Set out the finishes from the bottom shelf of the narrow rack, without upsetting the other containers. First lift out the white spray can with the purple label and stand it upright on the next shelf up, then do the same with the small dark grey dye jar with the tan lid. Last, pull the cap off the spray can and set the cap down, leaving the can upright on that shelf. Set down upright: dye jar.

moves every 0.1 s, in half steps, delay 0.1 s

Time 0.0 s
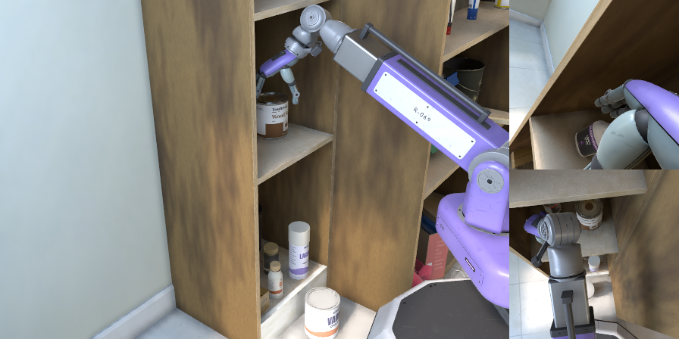C527 R509628592500600500400500490093t515490622i521603619m504605623r487605619l472601598e553589584

hold
R507506498499502499500t500504500i500497501m500496500r500496500l500498501
R515516495493502496500t500505500i500496501m500495500r500495500l500497502
R529532492487504493500i500496501m500495500
R539546490481506491500t500504500m500495500r500496500
R551560487477510487500t500504500m500496500r500496500l500497501
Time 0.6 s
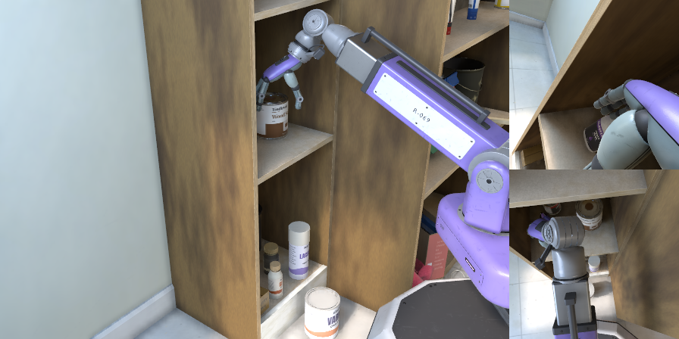C527 R513632591503600494400503492089t515495622i521599620m504600623r488600620l472599600e555591584

R559572484473512482500m500497500l500497502
R566580485470512480500i500499501l500498501
R565584487468512478500i500496501
R563584488468512478500i500497501
R560584488468514478500
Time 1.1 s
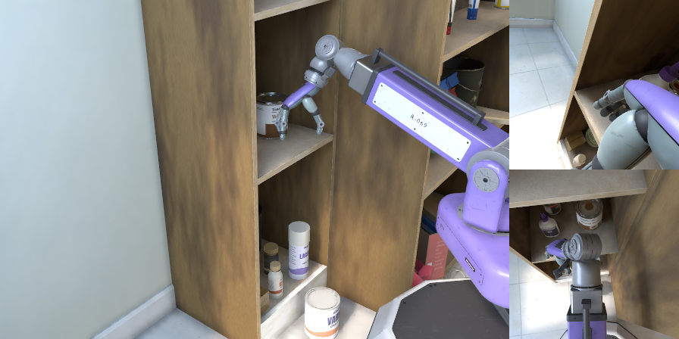C527 R528651586516594469401517500083t515499622i521597621m504597623r488597620l472596601e563607588

R556586490470516480500
R549588491471518481500
R541588494471522484500
R533590500473524485500
R520596505477528489500
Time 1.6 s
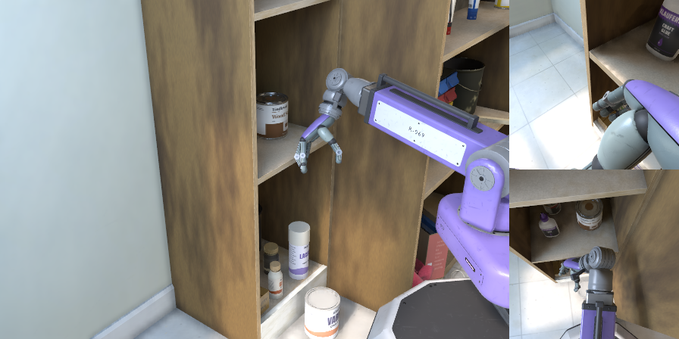C527 R542675583522577440406534510082t515499622i521596621m504596623r488597620l472596601e573631594

R510598510481532494500
R498596514487536496500
R488590519490538499500
R480584525494540503500
R473580529497540506500
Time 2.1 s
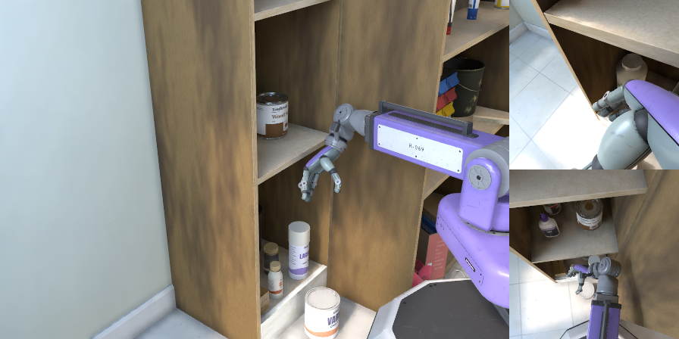C527 R541696586506568427413539529082t515499622i521596621m504596623r488597620l472596601e577649596

R468570531502540507500
R466562534503540508500
R466554536507540510500
R464548538509540511500
R463542539509540511500
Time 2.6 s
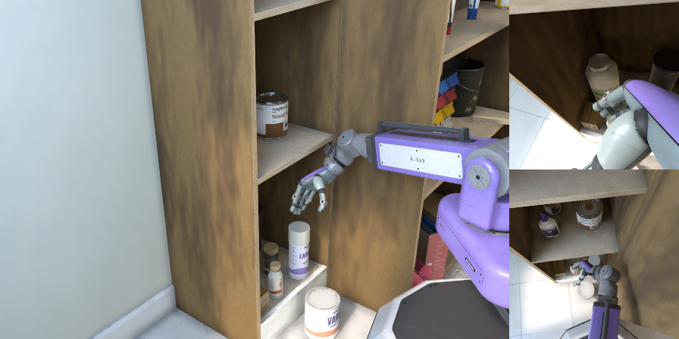C527 R532713594477568430425534557082t515499622i521596621m504596623r488597620l472596601e580664596

R465538541509538511500
R466534542509538511500
R466530542510540512500
R469528542510540512500
R472526539510540512500
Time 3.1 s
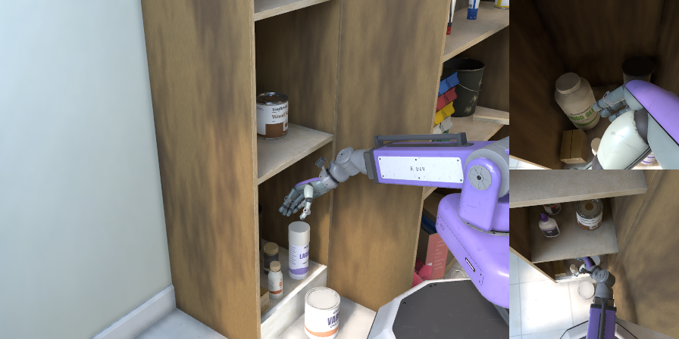C527 R522722605450568446445523580082t515499622i521596621m504596623r488597620l472596601e579674592

R474522539510538512500
R477522536510538512500
R480520536509538511500
R481520532509540511500
R487518529509540511500
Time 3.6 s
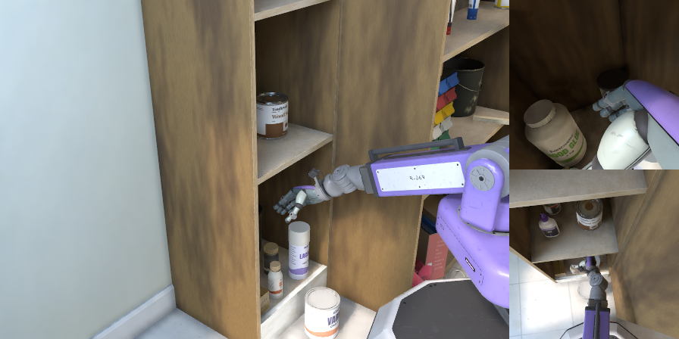C527 R516729616428564473475512596082t515499622i521596621m504596623r488597620l472596601e575685586

R490516526510540510500
R495514523510540510500
R496512519510538510500
R500510514507538510500
R506506511507540510500
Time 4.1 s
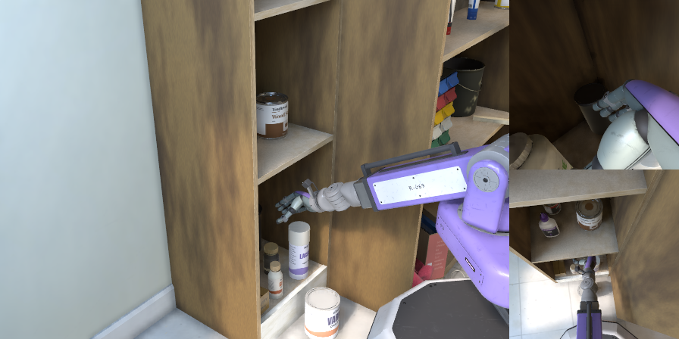C527 R514732623420560500504505600082t515499622i521596621m504596623r488597620l472596601e571691580

R511502505507540510500
R514500502509538508500
R520496499509538508500
R524492495509540508500
R525488491509540508500
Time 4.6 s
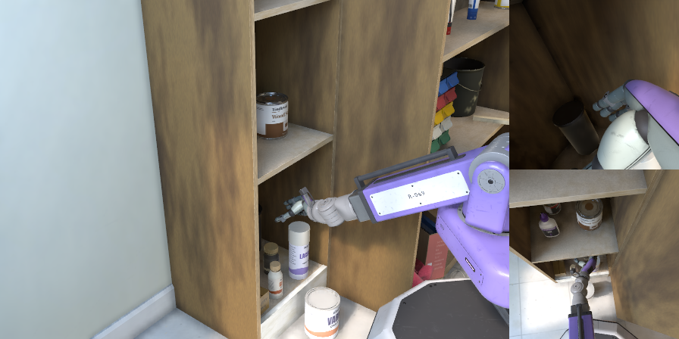C527 R518732625420552531536500593082t515499622i521596621m504596623r488597620l472596601e567696571

R528486488509540508500
R531484485506538508500
R535482483506538508500
R536480482506538508500
R536480479507540507500
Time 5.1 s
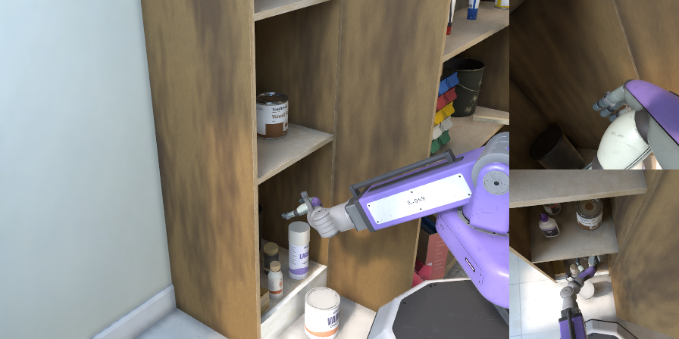C527 R527729622432544559565499576082t515499622i521596621m504596623r488597620l472596601e562696561

R536480479507540507500
R533482479507538507500
R529484481507534507500
R524486484506528505500
R518488490504522504500
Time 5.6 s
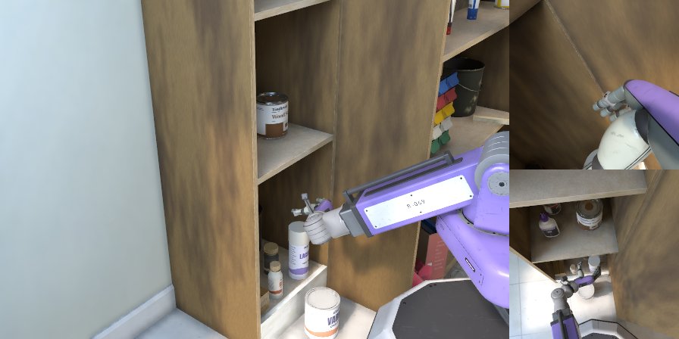C527 R537724618453536581586499550082t515499622i521596621m504596623r488597620l472596601e556696553

R511490491503516503500
R507494496501510501500
hold
hold
hold
R500500500
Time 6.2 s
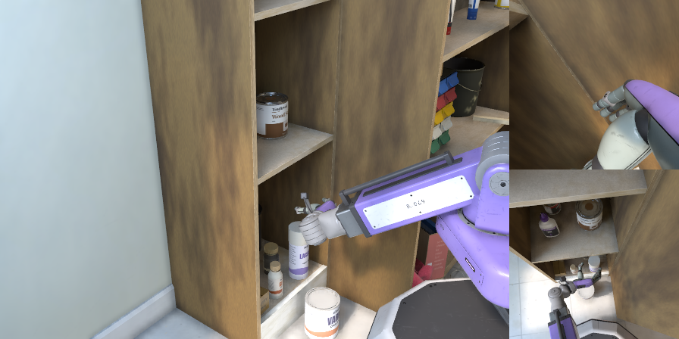C527 R539723617459535585590500543082t515499622i521596621m504596623r488597620l472596601e554696552

R500506500e500508497
R500518500e499518499
R500530500e499532499
R500542500e499544499
R500552500e499554499
R500560500e497562500
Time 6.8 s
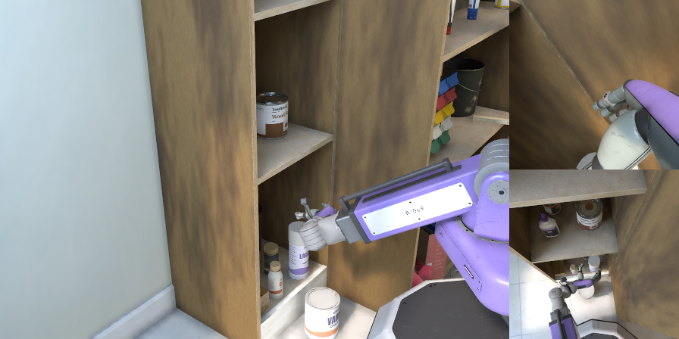C527 R539729617459535585590500543082t515499622i521596621m504596623r488597620l472596601e554701552

R500562500e497562500
R500556500e499556499
R500552500e499552499
R500548500e499550499
R500546500e499548499
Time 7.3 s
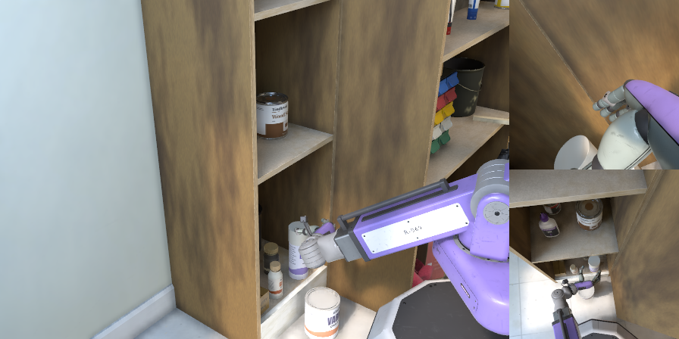C527 R539743617459534585590500543082t515499622i521596621m504596623r488597620l472596601e554716552

R500548500e500550500
R500548500e500550500
R500550500e500552500
R500548500e500550500
R500548500e500550500
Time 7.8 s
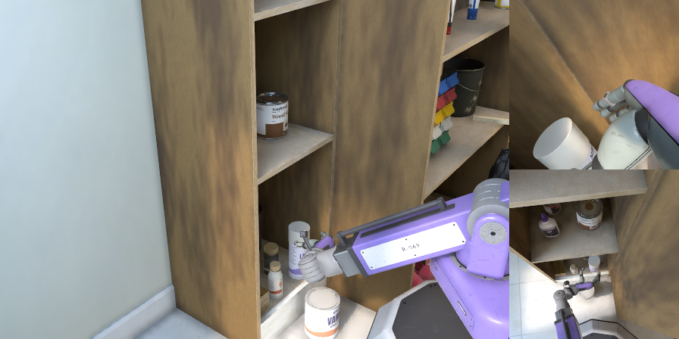C527 R539757617459535585590500543082t515499622i521596621m504596623r488597620l472596601e554731552

R500546500e500548500
R500540500e500542500
R500528500e501532499
R500516500
hold
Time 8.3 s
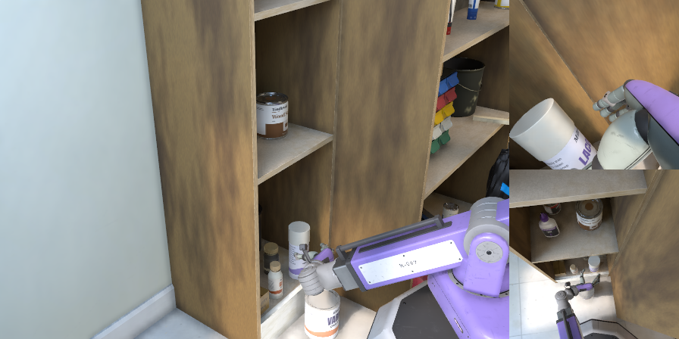C527 R539766617459535585590500543082t515499622i521596621m504596623r488597620l472596601e554739552

hold
hold
hold
hold
R496508510
R491516522501502501500
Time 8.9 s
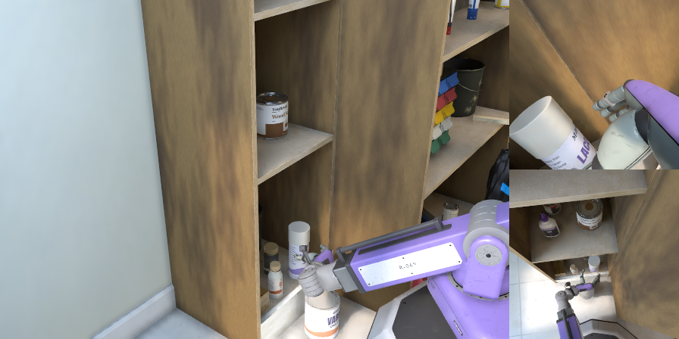C527 R539767617459535584590500544082t515499622i521596621m504596623r488597620l472596601e554740553

R481524537
R476526546
R473526552
R476522552
R481516540
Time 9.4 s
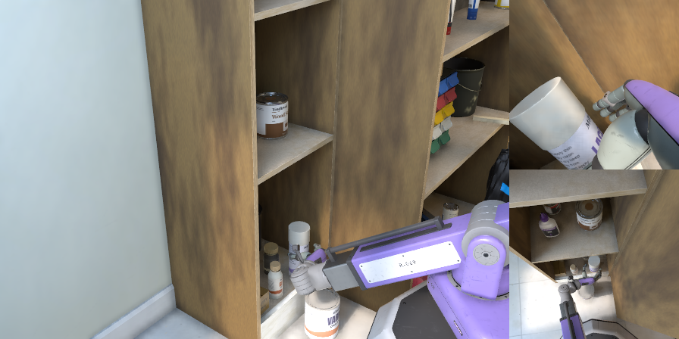C527 R534773627460534585590500543082t515499622i521596621m504596623r488597620l472596601e549745560

R488510527
R493504513
hold
hold
R500500500t500503500i500498501m500497500r500497500l500497501
Rt500507500i500494501m500493500r500494500l501495502
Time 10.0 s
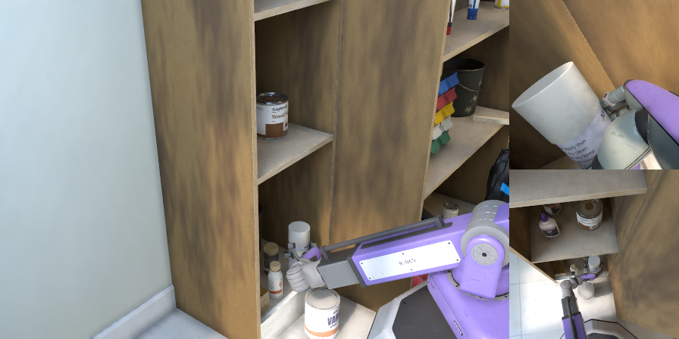C527 R531775632460534585590500543081t515499622i521595621m504596623r488596620l472595602e545748566

Rt500510500i500491502m500490500r500491500l501492503
Rt500511500i500490501m500489500r500489500
Rt500509500i500492501m500495500r500491500l500494502
Rt500496500m500495500r500496500l500499501
Rt500505500m500498500r500497500l500497501
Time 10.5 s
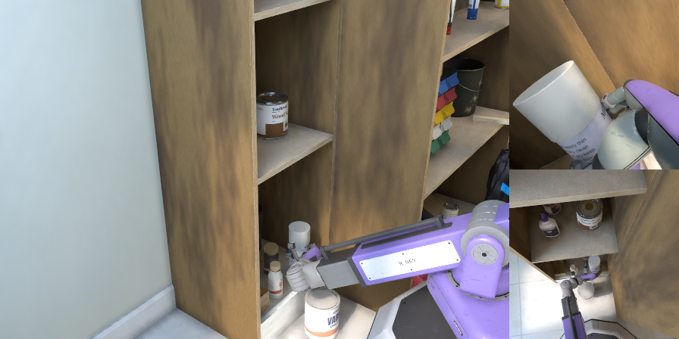C527 R531775632460534585590500543063t515507622i521585623m504585623r488584620l472586605e545748566

Rt501525497i499488500m500493499l500496501
Rt503543490i499479499m500490498r500494500
Rt504545487i499477498m500488498r500493499
R500490500t504546485i500474497m500484497l500499500
R500476500t503544486i500475497m500485497l500496501
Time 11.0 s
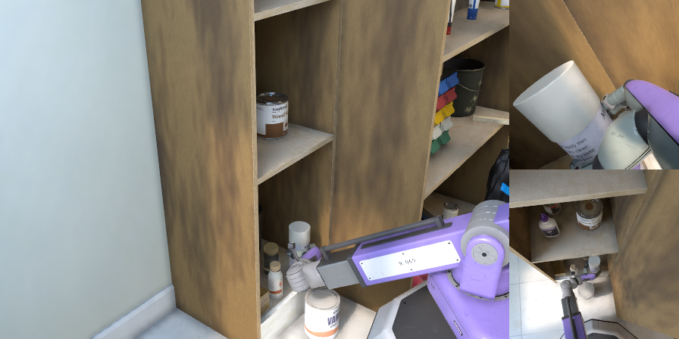C527 R531775632460534585590500543059t515509623i520583623m504583623r487583619l472582606e545748566

R500462500t503541487i500477497m501486497
R500456500t503537490i500481498m501488498
R501464499t502531493i500485499m500490499r501495500
R501480499t501524495i500488500m500491499r501496500
R500492500t500519496i500492500m500493499r500497500
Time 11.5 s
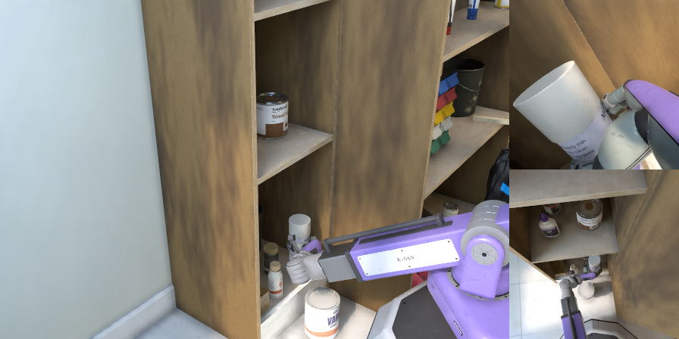C527 R531767632460534585590500543059t515509623i521582623m504583623r487583619l472578607e546741566

Rt500514497i500493500m500494499r500498500
Rt500512498r500497500
R501494499t500513498
R504478496500502500500t500515497i500491500m501493499
R507460490500506500500t500517497
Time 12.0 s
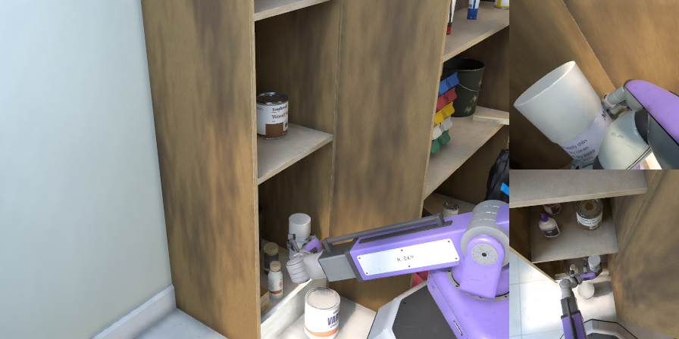C527 R532765632460534585591500542060t515509623i520583623m504584623r487584619l472578607e546740566

R512438481500510500500t501517497m501492499
R520424472500514500500t501518497i500490500m500492499
R527412465500518500500
R530404459500522500500
R530400457500524500500
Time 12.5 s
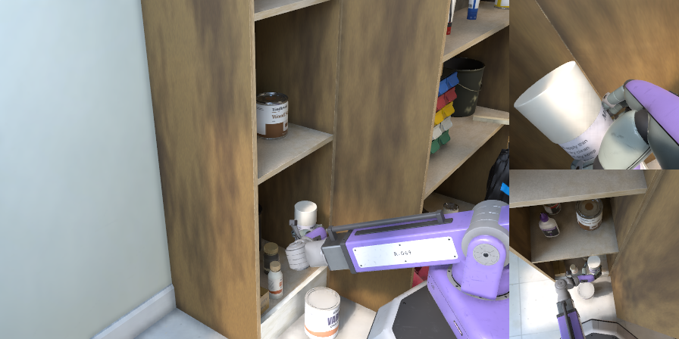C527 R536749626470534589595500532060t514509623i520583623m504584623r487584619l472578607e546728562

R530398457503524500500
R530398459503524500500
R528396461503524500500
R527396462500526500500
R524396462501524499500
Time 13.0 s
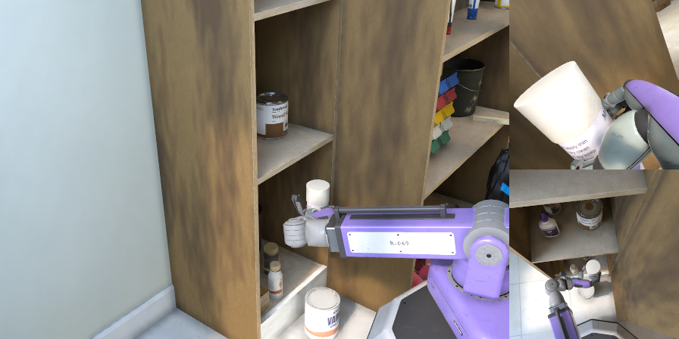C527 R544725615488534593599500513060t514509623i520583623m504584623r487584619l472578607e546707555

R522392468503522500500
R520390475503520500500
R517388485501516501500
R514386494503510500500
R513384501503504500500
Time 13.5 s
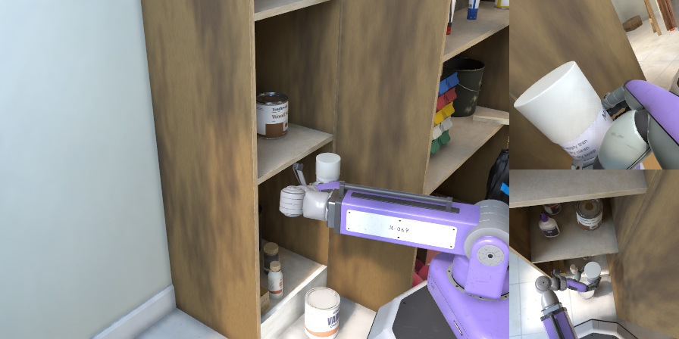C527 R550698609503535594600500496060t514509623i520583623m504584623r487584619l472578607e544686552

R511384505
R510386507503496500500
R509386505503492500500
R510384504501490499500
R509384505501486499500
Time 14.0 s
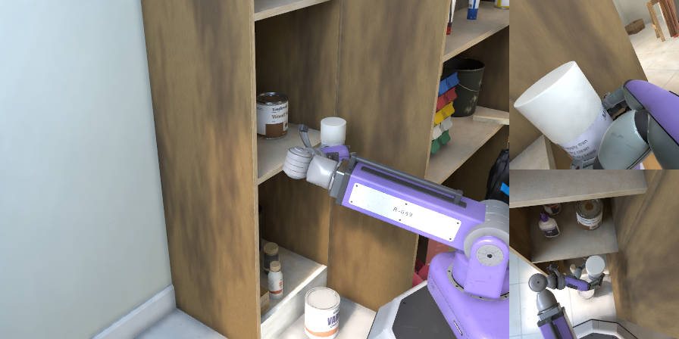C527 R552670610501535594600500499060t514509623i520583623m504584623r487584619l472578607e546664553

R506388511503482500500
R503398517504478501500
R494414527503476500500
R483432539503474500500t503518497i501490500
R468454555503472500500
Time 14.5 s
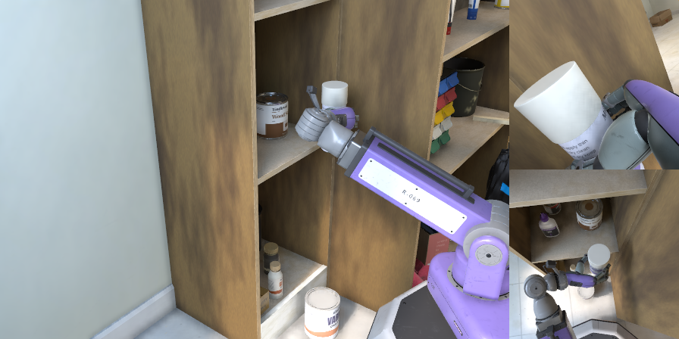C527 R552646614485535592599500516060t514509623i520583623m504584623r487584619l472578607e552644553

R455470568503472500500
R447490577501474499500
R446502578501476499500
R455514568501480501500
R465522552501484501500
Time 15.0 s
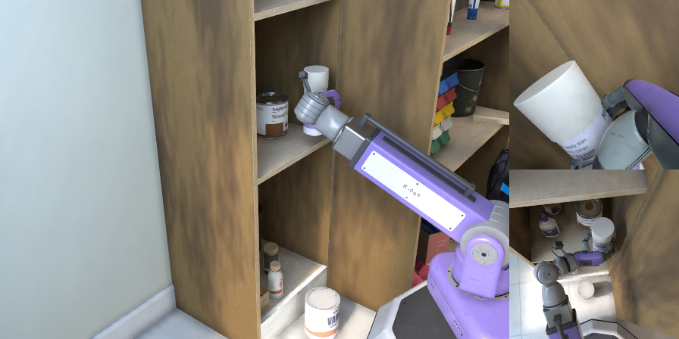C527 R539642633464534587592499538060t516509623i521583623m504584623r487583619l472578607e551639566

R478528532501490501500t500518497
R489530517500494500500
R497526506
R500518500
hold
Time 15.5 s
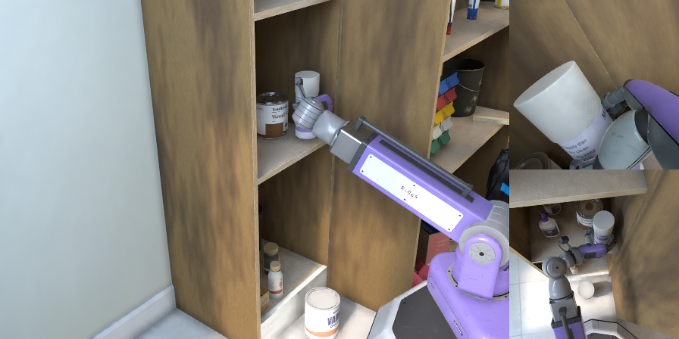C527 R535648638460534585590500543060t515509623i521583623m504584623r487583619l472578607e550643570

R500504500t501513498i500493500m500494499r500497500
Rt500505500i500498500m500498500r500499500
R500500500t499500500i500501500m500501500r500501500
Rt499499500l500501500
Rt499499500m500501500r500501500l500502500
Ri500501500m500501500r500501500
Rt499497499i500502500m500503500r500503500l500504499
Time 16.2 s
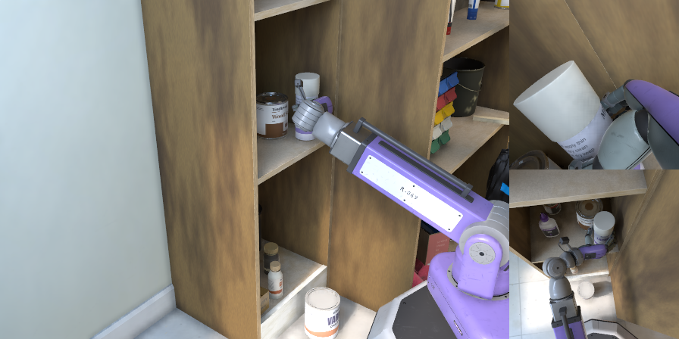C527 R535648638460534585590500543064t515507623i521586623m504586623r487585619l472579607e550645570

Rt500494499i500506500m500506500r500507500l500508498
Rt500493499i500509499m500509500r500509500l501509497
Rt500494500m500508500r500509500l500511496
Rt500497500l500508497
Rl499506498
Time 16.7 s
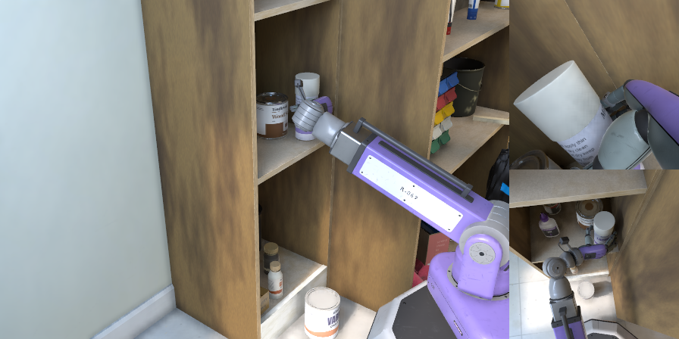C527 R535648638460534585590500543081t515499622i521595622m504595623r487595620l473591603e550645570

hold
hold
R505492486
R512486470
R517486453499502499500
R517496441496504496500t500502500i500498500m500499500r500499500l500499501
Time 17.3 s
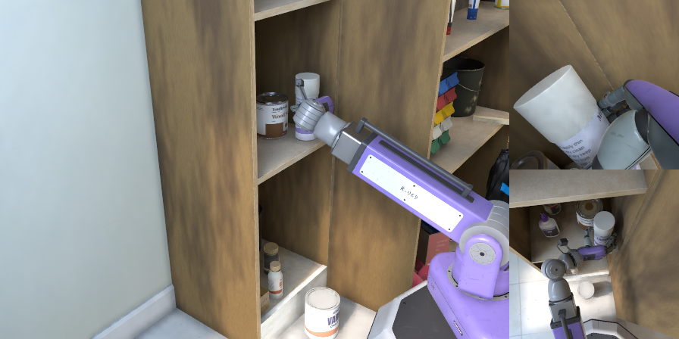C527 R536647635460534585590500543082t515499622i521595621m504596623r487597620l472595602e551644567

R512512426493508490500t500505500i500495501m500495500r500495500l500496502
R507528413490512488500i500497501
R501544405490516485500t500502500i500497501m500501500
R500552401490518482500t500504500i500496501m500501500
R495558403488516481500t500499500i499500500m500499500
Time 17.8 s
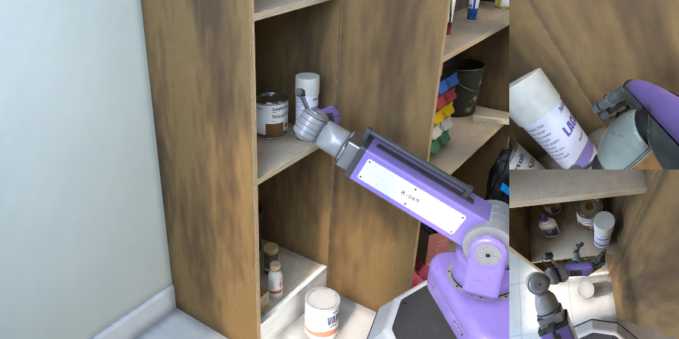C527 R539652616469542586593495536074t515503622i521592622m504592623r487592620l472591603e551646553

R493562405490514482500t500502500i500499500m500498500
R482572417492510482500t500509500i500496501m500496500
R474584429494504483500t500501500i500501500m500499500
R467596450497500486500t500498500
R466604469500496492500
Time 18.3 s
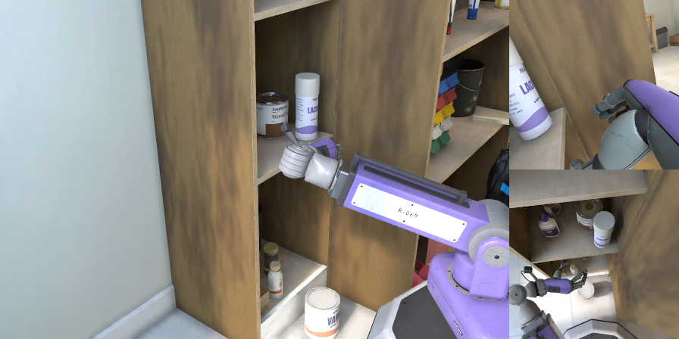C527 R537668594485550585595482527065t515509622i521588623m504591623r487592620l472591604e543658537

R468612484504496496500
R473612497506494500500
R478612509507492501500
R481612518507490504500
R481610526506486505500
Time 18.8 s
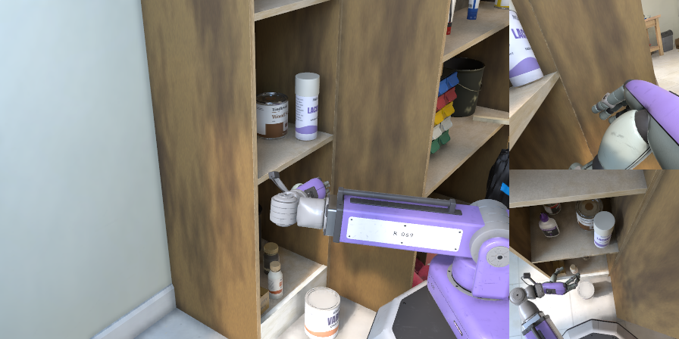C527 R530695591483546587593477530072t515504622i521591622m504591623r487592620l472591604e538682534

R481608532504482507500
R483606539504478507500
R483604544503476506500
R485600554499472504500
R486594558494470503500
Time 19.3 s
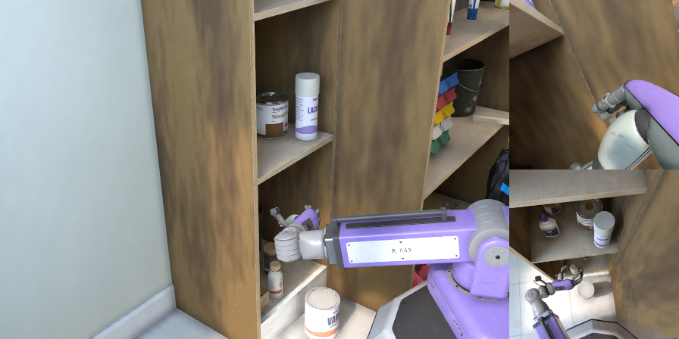C527 R524723600468540586588480543072t515504622i521591622m504591623r487592620l472591604e541706538

R489592564492468500500
R491590568490466499500
R495588569489462498500
R501582566489462498500
R505576562487462496500
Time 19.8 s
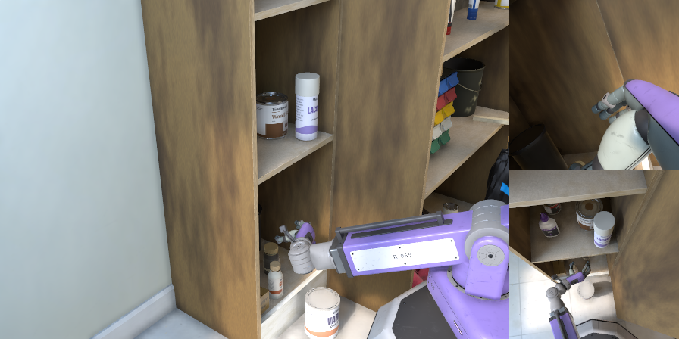C527 R520746615445544572573483566072t515504622i521591622m504591623r487592620l472591604e550723551

R507570556487462496500
R513562551486462498500
R516554545486462498500
R518544539486464498500
R518540533486466498500
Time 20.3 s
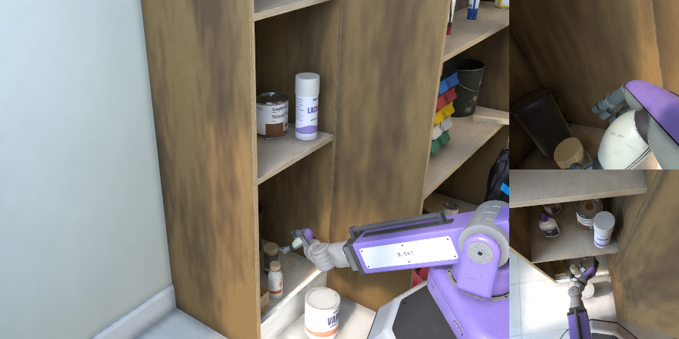C527 R522764628427551546548490587072t515504622i521591622m504591623r487592620l472591604e564732567

R514536526487472496500
R508532521490478496500
R498528514493484496500
R492522512494490497500
R492514506
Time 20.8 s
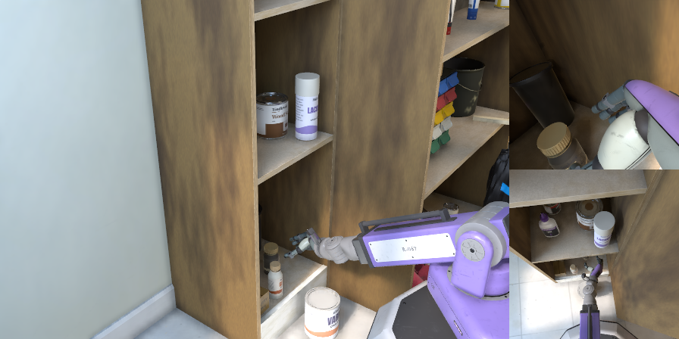C527 R524774633421556523527499596072t515504622i521591622m504591623r487592620l472591604e573736579

hold
hold
hold
hold
R489506503
R476516505
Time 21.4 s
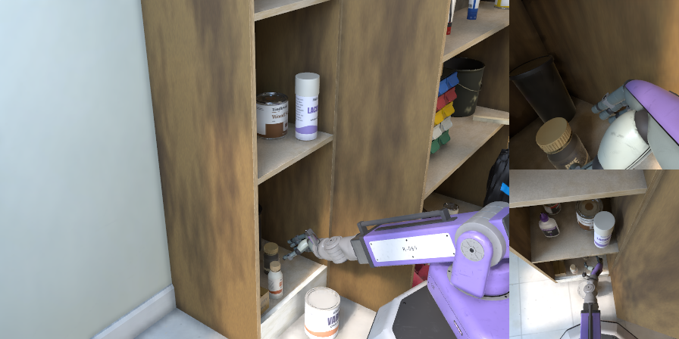C527 R522776634421557521525500597072t515504622i521591622m504591623r487592620l472591604e572737580

R462528508
R455534510
R452534510
R455532510
R463524507
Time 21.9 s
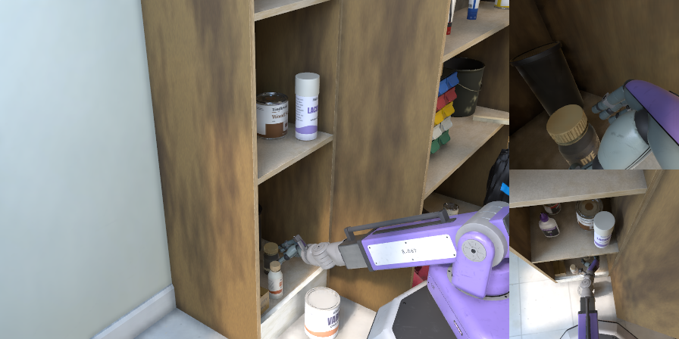C527 R513783636421557521525500597072t515504622i521591622m504591623r487592620l472591604e564744583

R473518505
R487508502
hold
hold
Rt500504500i500497501m500497500r500497500l501497501
Rt500507500i500493501m500493500r500493500l501494502
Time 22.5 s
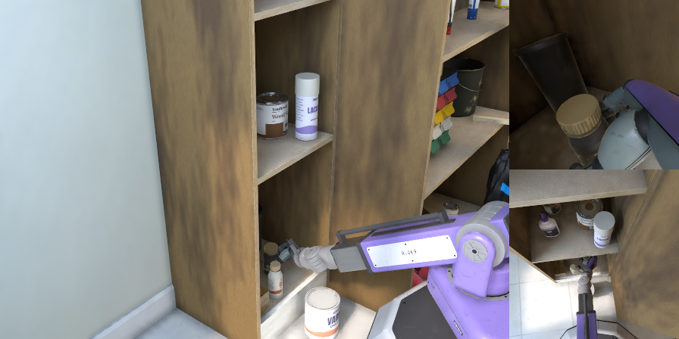C527 R508786637421557521525500597072t515504622i521591622m504591623r487592620l472591604e559747585

Rt500510500i500490501m500490500r500490500l501491503
Rt500510500i500489500m500489500r500489500l500490503
Ri500492500m500489500r500489500l500490502
Rt500499500i500493500m500495500r500494500l500495501
Rt500502499i500501500m500498499l500499500
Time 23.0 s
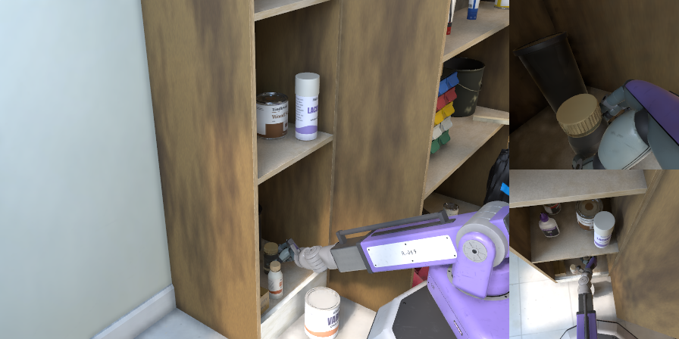C527 R508786637421557521525500597050t515514622i521579623m504579623r487578620l472579607e559747585

Rt502522495i500493499m500495498
Rt503539487i500484497m501490497
Rt504541486i500478497m501487497
R500490500t504540484i500472494m501480495
R500476500t504542483i499471494m500478495r501492499l500496501
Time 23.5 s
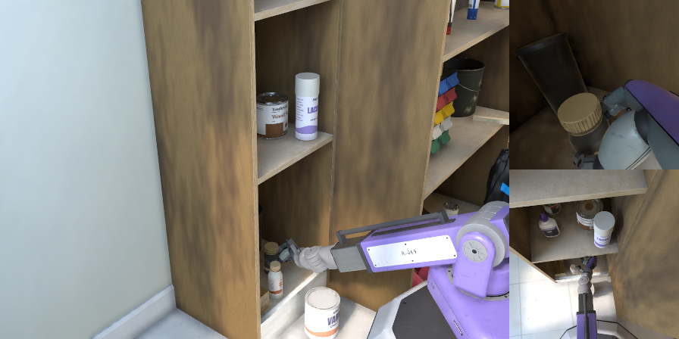C527 R508786637421557521525500597046t515518622i521578623m504579623r487576620l472578607e559747585

R500462500m500479495r501493499l500493501
R500456500t505543481i499473494r501494499
R500466500t504542483i500475495m501482495r500495499
R500480500t503539486i500477496m501483496r500496499
Rt501536487i500479496m501484496r500497500
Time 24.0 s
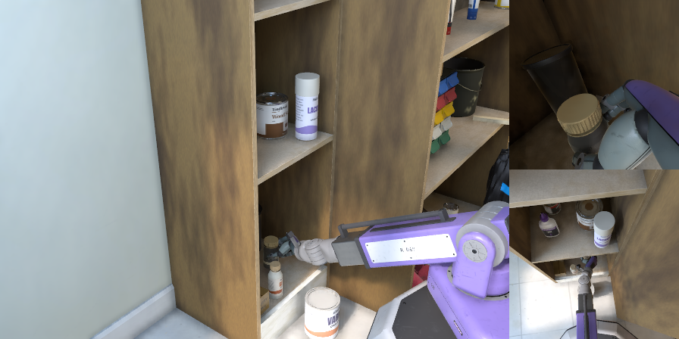C527 R508779637421557521525500597046t516516622i521577623m504577623r488573619l472571608e559741584

Rt501533489i500480497m501485497
Rt501530490i500482497m500486496r500498500
R501496499t500528492i500484498m500487497
R507482496500506500500t500526493i500485498
R514466491501512501500
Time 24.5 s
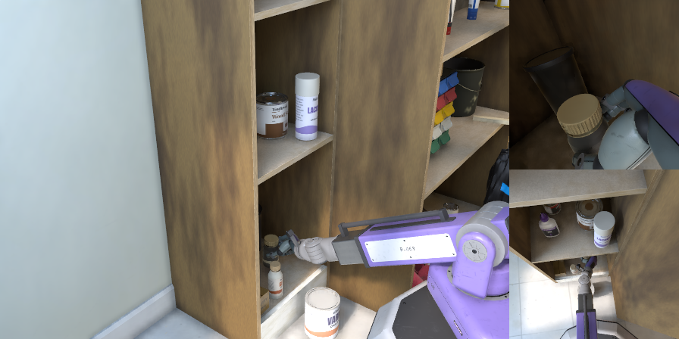C527 R508778637421557521525500597046t516516622i521577623m504577624r487573620l472571608e559740584

R524456484501520501500t500526493
R529450475500526500500t501529492i499484498
R531444466500534500500t502533490i499482497m501485496r501497499
R533440459500538500500t502535488i499481497r501496499
R527438454500540500500
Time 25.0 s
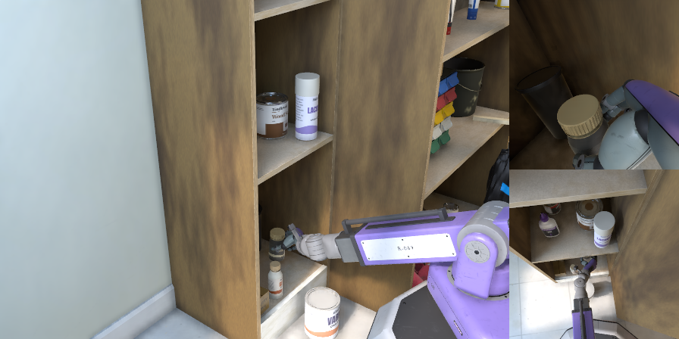C527 R514768633426557535542500591046t515515622i521577623m504577624r487573620l472571608e559731575

R518436448500540500500t502536488r500497500
R511432442500540500500
R508428436500540500500t502535489
R509428432500540500500
R512430429500540500500t502533489r500496499
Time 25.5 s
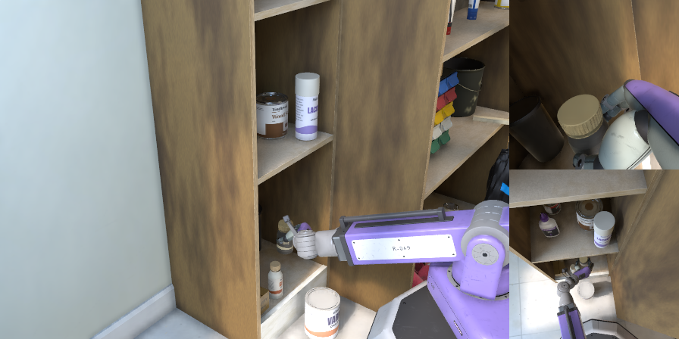C527 R520750618444557560573500569046t515516622i520577623m504577624r487573620l472571608e550715556

R513428425500538500500
R516422422501538501500t502532490i500482497
R516418422501534501500
R512414423501530501500
R503408429500522500500
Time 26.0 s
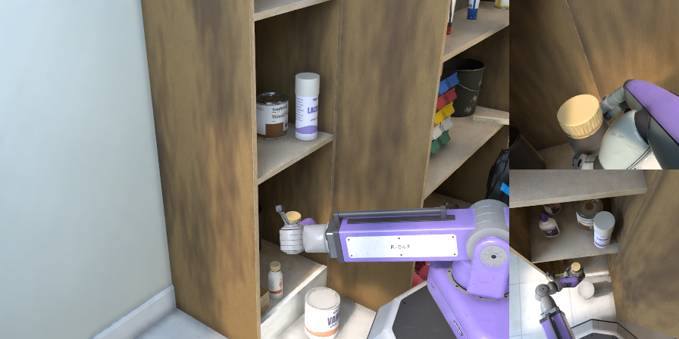C527 R524734602463557573589500545046t515516622i520576623m504577624r487573619l472571608e543703544

R498402435500516500500
R495398444500510500500
R493396449
R490394455501498501500
R490390461503494500500
